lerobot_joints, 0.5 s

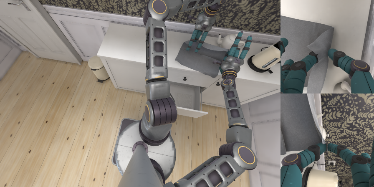R joints -25 107 64 57 136 11 132, 550 848 1014, 19 98 -7, 1 7 100, 0, tips 0 -17 230, 37 142 224, 0 10 231, -37 124 232. L joints -67 -52 -90 78 -75 82 -127, 271 965 991, 0 12 -99, 8 99 12, 0, tips 0 16 233, 37 -125 232, 0 -10 236, -37 -124 232. Torso joints 58. Camera -37 64 1735, -7 36 -93, 98 19 0
{"right_j1.pos": -25.3, "right_j2.pos": 107.2, "right_j3.pos": 63.7, "right_j4.pos": 57.5, "right_j5.pos": 136.5, "right_j6.pos": 11.1, "right_j7.pos": 132.0, "right_grip.pos": 0, "right_thumb_x.pos": 0.0, "right_thumb_y.pos": -17.0, "right_thumb_z.pos": 229.6, "right_index_x.pos": 36.8, "right_index_y.pos": 142.0, "right_index_z.pos": 224.3, "right_middle_x.pos": 0.0, "right_middle_y.pos": 10.4, "right_middle_z.pos": 230.6, "right_ring_x.pos": -36.8, "right_ring_y.pos": 124.5, "right_ring_z.pos": 232.4, "left_j1.pos": -66.8, "left_j2.pos": -51.7, "left_j3.pos": -90.2, "left_j4.pos": 77.8, "left_j5.pos": -75.2, "left_j6.pos": 82.3, "left_j7.pos": -127.2, "left_grip.pos": 0, "left_thumb_x.pos": 0.0, "left_thumb_y.pos": 16.0, "left_thumb_z.pos": 233.5, "left_index_x.pos": 36.8, "left_index_y.pos": -124.7, "left_index_z.pos": 231.9, "left_middle_x.pos": 0.0, "left_middle_y.pos": -10.3, "left_middle_z.pos": 236.2, "left_ring_x.pos": -36.8, "left_ring_y.pos": -124.2, "left_ring_z.pos": 232.0, "t1.pos": 57.9}

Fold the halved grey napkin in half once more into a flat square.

{"right_j1.pos": -17.3, "right_j2.pos": 106.7, "right_j3.pos": 63.5, "right_j4.pos": 67.4, "right_j5.pos": 133.2, "right_j6.pos": 10.0, "right_j7.pos": 131.1, "right_grip.pos": 0, "right_thumb_x.pos": 0.0, "right_thumb_y.pos": -10.1, "right_thumb_z.pos": 226.7, "right_index_x.pos": 36.9, "right_index_y.pos": 142.3, "right_index_z.pos": 223.9, "right_middle_x.pos": 0.0, "right_middle_y.pos": 1.2, "right_middle_z.pos": 226.9, "right_ring_x.pos": -36.9, "right_ring_y.pos": 124.7, "right_ring_z.pos": 232.0, "left_j1.pos": -60.9, "left_j2.pos": -51.2, "left_j3.pos": -87.4, "left_j4.pos": 87.9, "left_j5.pos": -75.2, "left_j6.pos": 79.7, "left_j7.pos": -122.0, "left_grip.pos": 0, "left_thumb_x.pos": 0.0, "left_thumb_y.pos": -0.7, "left_thumb_z.pos": 226.7, "left_index_x.pos": 36.9, "left_index_y.pos": -124.4, "left_index_z.pos": 232.0, "left_middle_x.pos": 0.0, "left_middle_y.pos": 13.4, "left_middle_z.pos": 225.4, "left_ring_x.pos": -36.9, "left_ring_y.pos": -124.2, "left_ring_z.pos": 231.9, "t1.pos": 57.8}
